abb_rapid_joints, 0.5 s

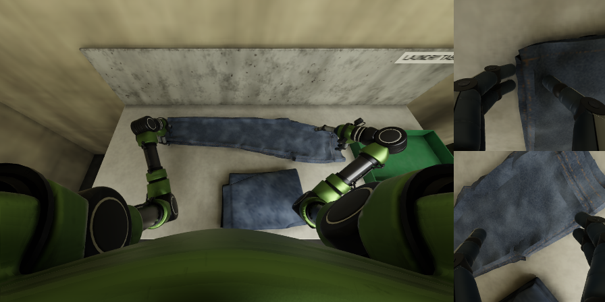R joints 50 13 112 60 -106 102, 482 -487 151, 38 0 -93, -60 -76 -25, 115, tips 0 -67 146, 12 65 147, -12 65 147. L joints 18 7 105 20 -74 151, 553 330 33, 4 0 -100, 98 -21 4, 34, tips 0 26 145, 12 -25 146, -12 -25 146. Torso joints 609. Base. Head 0 63. Camera 96 -1 775, 45 0 -89, 0 -100 0
T_ROB_R: MoveAbsJ [49.6,12.8,112.4,59.9,-105.6,102.1], vmax, fine, tool0;
T_ROB_R: g_MoveTo 114.9;
T_ROB_R: Set_thumb [0.0,-66.7,145.8];
T_ROB_R: Set_index [11.5,65.1,146.9];
T_ROB_R: Set_middle [-11.5,65.4,146.9];
T_ROB_L: MoveAbsJ [17.7,6.5,105.1,20.3,-74.2,151.0], vmax, fine, tool0;
T_ROB_L: g_MoveTo 34.0;
T_ROB_L: Set_thumb [0.0,26.1,145.2];
T_ROB_L: Set_index [11.5,-25.1,146.5];
T_ROB_L: Set_middle [-11.5,-25.0,146.4];
Set_torso [609.2];
Set_base [0.0,0.0,0.0];
Set_head [0.1,63.0];

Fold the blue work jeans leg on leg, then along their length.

T_ROB_R: g_MoveTo 114.6;
T_ROB_R: Set_thumb [0.0,-66.2,145.8];
T_ROB_R: Set_index [11.5,64.7,146.9];
T_ROB_R: Set_middle [-11.5,64.8,146.9];
T_ROB_L: MoveAbsJ [21.6,11.4,103.7,34.4,-85.0,129.9], vmax, fine, tool0;
T_ROB_L: g_MoveTo 64.2;
T_ROB_L: Set_thumb [0.0,40.6,145.4];
T_ROB_L: Set_index [11.5,-41.1,146.5];
T_ROB_L: Set_middle [-11.5,-41.0,146.5];
Set_base [-0.1,0.1,0.0];
